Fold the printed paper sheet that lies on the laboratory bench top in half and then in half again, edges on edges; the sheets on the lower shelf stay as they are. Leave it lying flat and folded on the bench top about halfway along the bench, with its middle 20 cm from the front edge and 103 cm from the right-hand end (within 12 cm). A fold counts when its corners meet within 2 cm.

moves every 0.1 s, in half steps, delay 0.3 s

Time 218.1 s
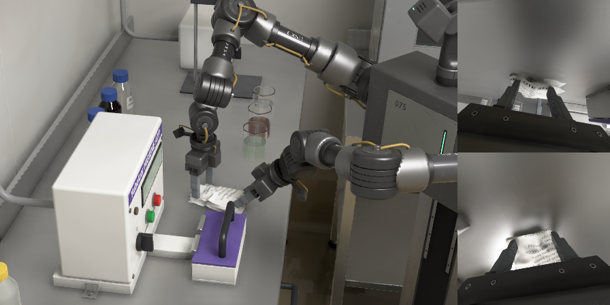C531 R493780673500600500544500590069e512676722 L518778660437572529458500409055e585708584

hold
hold
L500500500
R502500500 L502500500500500500540
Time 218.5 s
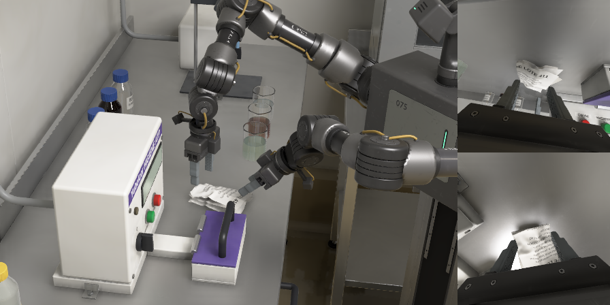C531 R493770673500600500544500590069e515671724 L521769659437572529458500409055e586702583

R520502489 L512494491500500500540
R540504476500498500500 L524486480500500500540
R552508467 L530480472500500500540
R553510465500496500500 L532478470500500500528
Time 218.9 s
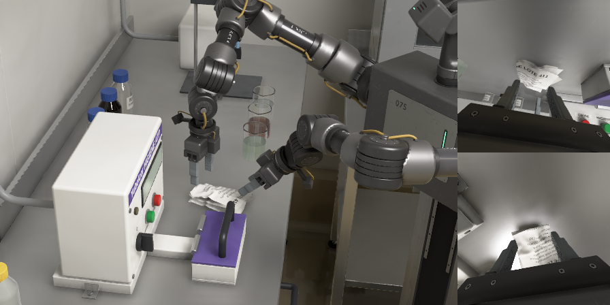C531 R492771673500600500544500590069e515671724 L521769659437572529458500409055e586702583

R546520470 L534480469
R534530479 L530480472
R522534489 L521486483
R511530493
